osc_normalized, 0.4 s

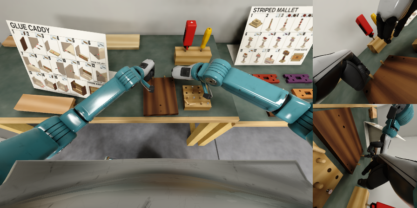R 543 -111 885, 63 -11 -77, 17 99 0, 7, tips 15 31 125, 15 62 125, 7 44 74. L 568 20 853, 29 -20 -94, -89 31 -34, 0, tips 21 -44 80, 17 -48 124, 6 -43 75. Base. Head 0 62. Camera 118 0 1385, 47 0 -88, 0 -100 0

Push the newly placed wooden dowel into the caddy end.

[0.000, 0.000, 0.000, 0.000, 0.000, 0.000, 0.85, 0.000, 0.000, 0.000, 0.000, 0.000, 0.000, 0.000, 0.000, 0.000, -0.002, 0.002, -0.019, 0.000, 0.000, 0.000, 1.00, 0.000, 0.000, 0.000, 0.000, 0.000, 0.000, 0.000, 0.000, 0.000, 0.000, 0.000, 0.000, 0.000, 0.000]
